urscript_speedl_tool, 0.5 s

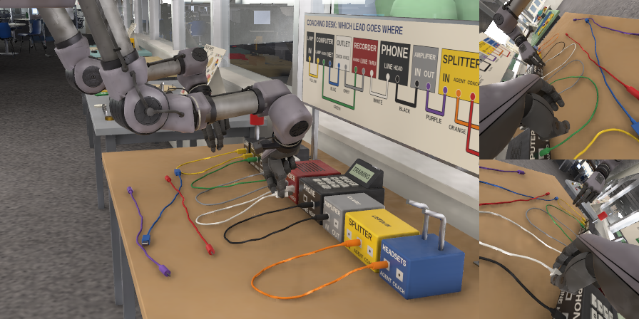R 92 430 1330, 17 98 6, -34 0 94, 10, tips 15 35 124, 22 60 125, 5 60 125, -12 43 56, -28 40 51. L -76 394 1639, 18 98 8, -40 0 92, 29, tips 15 -25 124, 22 -69 126, 5 -69 125, -11 -40 66, -27 -38 59. Base. Camera 1291, 0 26 97, 100 0 0

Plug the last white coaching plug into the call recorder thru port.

speedl(in_tool([-0.041, -0.009, 0.033, 0.00, 0.00, 0.00]), a=5) # right
rq_move(255) # right
set_thumb([0.000, 0.000, 0.000]) # right
set_index([0.000, 0.000, 0.000]) # right
set_middle([0.000, 0.000, 0.000]) # right
set_ring([0.000, 0.000, 0.000]) # right
set_little([0.000, 0.000, 0.000]) # right
speedl(in_tool([0.000, 0.000, 0.000, 0.00, 0.00, 0.00]), a=5) # left
rq_move(179) # left
set_thumb([0.000, 0.000, 0.000]) # left
set_index([0.000, 0.000, 0.000]) # left
set_middle([0.000, 0.000, 0.000]) # left
set_ring([0.000, 0.000, 0.000]) # left
set_little([0.000, 0.000, 0.000]) # left
set_base([0.000, 0.000, 0.000])
